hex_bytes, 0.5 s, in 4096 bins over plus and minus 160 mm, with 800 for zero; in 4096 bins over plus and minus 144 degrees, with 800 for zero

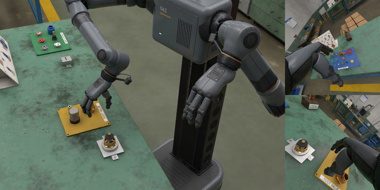R -157 996 1138, 0 100 -1, -86 0 -51, 69, tips 17 4 123, 27 89 125, 6 89 125, -13 40 66. L 183 676 787, 0 100 0, 73 0 68, 96, tips 17 13 122, 29 -106 123, 6 -107 125, -18 -107 121. Base. Camera 1106, 1 63 78, 100 -2 0

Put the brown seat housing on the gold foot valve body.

30779B8257FE7FA861480800800800800800800800800800800800800800800800800800800000800800800800800800800800800800800800800800800
